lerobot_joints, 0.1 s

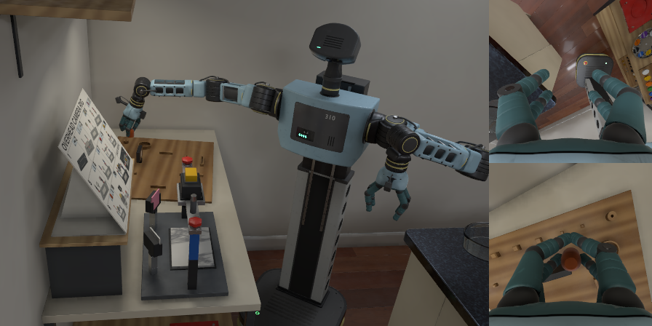R joints 112 119 -106 60 -108 70 -68, 131 -834 131, 7 -33 -94, -98 -21 -1, 0, tips 18 -4 129, 19 5 131, -19 20 130, -19 -19 131. L joints 82 79 -62 126 -79 107 -41, 361 299 280, 0 0 -100, 0 -100 0, 60, tips 19 38 131, 19 -38 131, -19 -37 131, -19 38 131. Torso joints 713. Base. Camera 1579 399 978, -81 -37 -46, -45 89 9
{"right_j1.pos": 112.1, "right_j2.pos": 118.8, "right_j3.pos": -105.5, "right_j4.pos": 60.0, "right_j5.pos": -108.3, "right_j6.pos": 69.5, "right_j7.pos": -67.5, "right_grip.pos": 0, "right_thumb_x.pos": 18.4, "right_thumb_y.pos": -3.9, "right_thumb_z.pos": 129.5, "right_index_x.pos": 18.6, "right_index_y.pos": 5.0, "right_index_z.pos": 130.8, "right_middle_x.pos": -18.6, "right_middle_y.pos": 19.9, "right_middle_z.pos": 130.4, "right_ring_x.pos": -18.6, "right_ring_y.pos": -18.8, "right_ring_z.pos": 130.6, "left_j1.pos": 82.3, "left_j2.pos": 78.6, "left_j3.pos": -61.8, "left_j4.pos": 126.2, "left_j5.pos": -78.6, "left_j6.pos": 107.4, "left_j7.pos": -41.0, "left_grip.pos": 54, "left_thumb_x.pos": 18.6, "left_thumb_y.pos": 38.4, "left_thumb_z.pos": 130.8, "left_index_x.pos": 18.6, "left_index_y.pos": -38.0, "left_index_z.pos": 131.0, "left_middle_x.pos": -18.6, "left_middle_y.pos": -37.4, "left_middle_z.pos": 131.2, "left_ring_x.pos": -18.6, "left_ring_y.pos": 37.6, "left_ring_z.pos": 131.0, "t1.pos": 712.8, "forward.pos": 0.0, "left.pos": 0.0, "turn_left.pos": 0.0}

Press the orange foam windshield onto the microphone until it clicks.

{"right_j1.pos": 111.8, "right_j2.pos": 119.2, "right_j3.pos": -105.2, "right_j4.pos": 61.2, "right_j5.pos": -108.6, "right_j6.pos": 69.8, "right_j7.pos": -66.8, "right_grip.pos": 0, "right_thumb_x.pos": 18.5, "right_thumb_y.pos": 23.5, "right_thumb_z.pos": 109.6, "right_index_x.pos": 18.6, "right_index_y.pos": -35.5, "right_index_z.pos": 94.4, "right_middle_x.pos": -18.6, "right_middle_y.pos": -22.8, "right_middle_z.pos": 101.8, "right_ring_x.pos": -18.6, "right_ring_y.pos": 24.0, "right_ring_z.pos": 101.3, "left_j1.pos": 82.3, "left_j2.pos": 78.6, "left_j3.pos": -61.8, "left_j4.pos": 126.2, "left_j5.pos": -78.6, "left_j6.pos": 107.4, "left_j7.pos": -41.1, "left_grip.pos": 54, "left_thumb_x.pos": 18.6, "left_thumb_y.pos": 38.7, "left_thumb_z.pos": 130.8, "left_index_x.pos": 18.6, "left_index_y.pos": -37.3, "left_index_z.pos": 130.5, "left_middle_x.pos": -18.6, "left_middle_y.pos": -37.7, "left_middle_z.pos": 131.2, "left_ring_x.pos": -18.6, "left_ring_y.pos": 38.0, "left_ring_z.pos": 131.0, "t1.pos": 712.8, "forward.pos": 0.0, "left.pos": -0.1, "turn_left.pos": 0.0}
